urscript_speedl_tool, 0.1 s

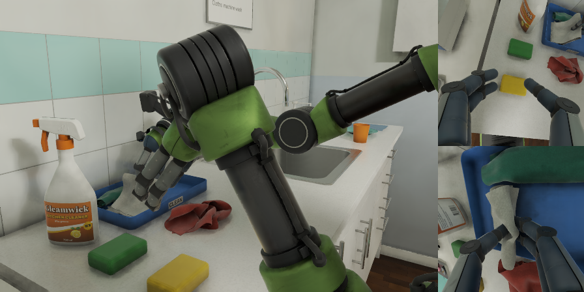R -196 312 868, -33 90 -28, 45 40 80, 0, tips 0 -8 146, 12 4 148, -12 4 147. L -84 183 487, -45 82 35, 43 -15 89, 40, tips 0 29 146, 12 -28 146, -12 -28 147. Base. Camera 381, 0 24 97, 100 -1 0

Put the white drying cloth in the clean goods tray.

speedl(in_tool([-0.008, 0.064, 0.024, 0.05, 0.03, -0.02]), a=5) # right
rq_move(255) # right
set_thumb([0.000, 0.000, 0.000]) # right
set_index([0.000, 0.000, 0.000]) # right
set_middle([0.000, 0.000, 0.000]) # right
speedl(in_tool([0.000, 0.000, 0.000, 0.00, 0.00, 0.00]), a=5) # left
rq_move(174) # left
set_thumb([0.000, 0.000, 0.000]) # left
set_index([0.000, 0.000, 0.000]) # left
set_middle([0.000, 0.000, 0.000]) # left
set_base([0.000, 0.000, 0.00])
